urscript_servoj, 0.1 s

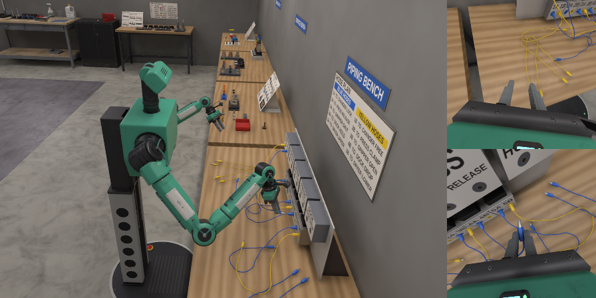R joints 39 21 -26 103 21 -112 47, 653 -238 203, 35 -13 -93, -35 -94 -1, 13. L joints -26 41 52 120 78 -89 -32, 383 554 219, 55 -27 -79, -44 -90 0, 33. Torso joints 734. Base. Camera 387 -1402 1184, 1 87 -50, 100 1 3
servoj([0.6781, 0.3628, -0.4527, 1.7896, 0.3632, -1.9582, 0.8239]) # right
rq_move(225) # right
servoj([-0.4605, 0.7118, 0.9113, 2.1014, 1.3625, -1.5511, -0.5623]) # left
rq_move(179) # left
set_torso([0.734])
set_base([0.000, 0.000, 0.0000])

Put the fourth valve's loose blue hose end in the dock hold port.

servoj([0.6997, 0.4975, -0.3972, 1.8187, 0.5597, -1.9132, 0.6071]) # right
rq_move(255) # right
servoj([-0.4604, 0.7128, 0.9115, 2.1005, 1.3627, -1.5516, -0.5616]) # left
set_base([0.000, 0.000, -0.0003])
